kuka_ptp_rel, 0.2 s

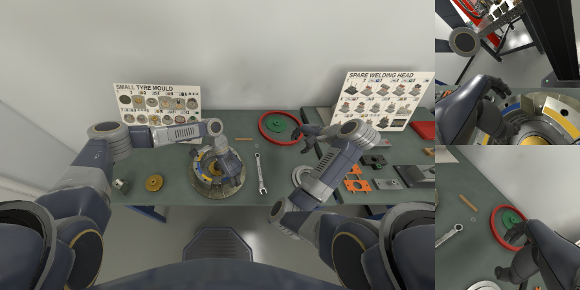R joints 10 23 26 104 16 -98 -40, 470 -344 172, 0 0 -100, 99 17 0, 54, tips 15 12 124, 24 81 126, 6 81 126, -10 40 66, -21 39 60. L joints 13 68 -100 71 114 -71 -93, 353 -45 90, -6 -5 -100, 79 60 -8, 55, tips 15 -12 124, 24 -82 126, 7 -82 126, -10 -40 67, -21 -39 59. Torso joints 705. Base. Head 0 56. Camera 106 -1 704, 56 0 -83, 0 -100 0

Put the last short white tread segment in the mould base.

R: PTP_REL {A1 0.01, A2 0.04, A3 0.00, A4 0.04, A5 -0.01, A6 -0.08, A7 0.01}
R: GRIP(54.5)
L: PTP_REL {A1 7.80, A2 2.65, A3 -0.93, A4 9.50, A5 -0.99, A6 4.13, A7 8.84}
L: GRIP(55.0)
